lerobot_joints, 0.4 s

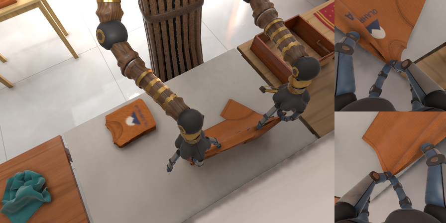R joints 38 36 -67 70 29 -76 19, 766 -241 951, 19 1 -98, 98 6 19, 0, tips 0 -8 179, 115 0 177, 0 11 179, -116 0 177. L joints -2 19 -4 75 0 -84 10, 739 191 951, 19 1 -98, -98 -6 -19, 0, tips 0 9 179, 115 0 177, 0 -10 179, -115 0 177. Torso joints 669. Base. Camera 944 -361 1855, -42 9 -90, 35 93 -7
{"right_j1.pos": 37.6, "right_j2.pos": 35.7, "right_j3.pos": -66.9, "right_j4.pos": 69.9, "right_j5.pos": 28.8, "right_j6.pos": -75.9, "right_j7.pos": 19.2, "right_grip.pos": 0, "right_thumb_x.pos": 0.0, "right_thumb_y.pos": -7.7, "right_thumb_z.pos": 179.2, "right_index_x.pos": 115.3, "right_index_y.pos": 0.0, "right_index_z.pos": 176.8, "right_middle_x.pos": -0.4, "right_middle_y.pos": 10.8, "right_middle_z.pos": 178.7, "right_ring_x.pos": -115.7, "right_ring_y.pos": 0.0, "right_ring_z.pos": 176.8, "left_j1.pos": -2.2, "left_j2.pos": 19.4, "left_j3.pos": -3.9, "left_j4.pos": 75.4, "left_j5.pos": -0.5, "left_j6.pos": -83.6, "left_j7.pos": 9.6, "left_grip.pos": 0, "left_thumb_x.pos": 0.0, "left_thumb_y.pos": 8.6, "left_thumb_z.pos": 179.1, "left_index_x.pos": 115.3, "left_index_y.pos": 0.0, "left_index_z.pos": 176.7, "left_middle_x.pos": 0.1, "left_middle_y.pos": -10.4, "left_middle_z.pos": 179.2, "left_ring_x.pos": -115.1, "left_ring_y.pos": 0.0, "left_ring_z.pos": 177.1, "t1.pos": 669.4, "forward.pos": 0.0, "left.pos": 0.0, "turn_left.pos": 0.0}

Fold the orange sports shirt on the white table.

{"right_j1.pos": 36.9, "right_j2.pos": 37.3, "right_j3.pos": -66.4, "right_j4.pos": 71.7, "right_j5.pos": 28.8, "right_j6.pos": -75.0, "right_j7.pos": 19.1, "right_grip.pos": 0, "right_thumb_x.pos": 0.0, "right_thumb_y.pos": 16.0, "right_thumb_z.pos": 162.7, "right_index_x.pos": 115.9, "right_index_y.pos": 0.0, "right_index_z.pos": 177.0, "right_middle_x.pos": -0.3, "right_middle_y.pos": -22.8, "right_middle_z.pos": 154.3, "right_ring_x.pos": -115.8, "right_ring_y.pos": 0.0, "right_ring_z.pos": 176.8, "left_j1.pos": -1.9, "left_j2.pos": 19.9, "left_j3.pos": -3.8, "left_j4.pos": 78.3, "left_j5.pos": -1.5, "left_j6.pos": -83.9, "left_j7.pos": 10.4, "left_grip.pos": 0, "left_thumb_x.pos": 0.0, "left_thumb_y.pos": -16.0, "left_thumb_z.pos": 162.3, "left_index_x.pos": 115.3, "left_index_y.pos": 0.0, "left_index_z.pos": 176.6, "left_middle_x.pos": 0.1, "left_middle_y.pos": 23.6, "left_middle_z.pos": 153.4, "left_ring_x.pos": -115.2, "left_ring_y.pos": 0.0, "left_ring_z.pos": 177.5, "t1.pos": 670.3, "forward.pos": 0.0, "left.pos": 0.0, "turn_left.pos": 0.0}
